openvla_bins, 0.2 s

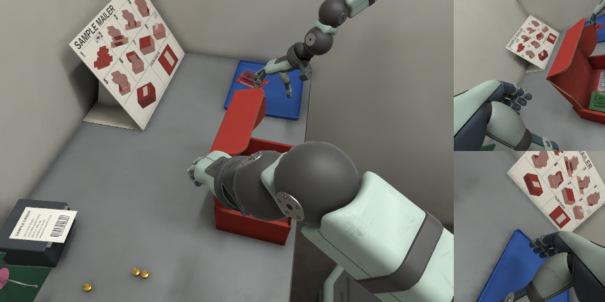R 132 -174 1046, -1 68 73, -92 -30 27, 81, tips 13 -10 103, 18 89 104, 3 89 105, -11 90 102. L -1 61 560, 6 53 84, 65 62 -44, 70, tips 12 2 105, 18 -80 105, 3 -81 105, -11 -81 102. Base. Camera 1504, 2 -68 -73

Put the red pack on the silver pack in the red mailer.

119 112 148 127 133 134 255 128 128 128 128 128 128 128 128 128 128 128 128 128 128 128 128 128 128 222 128 128 128 128 128 128 128 128 128 128 128 128 128 128 128
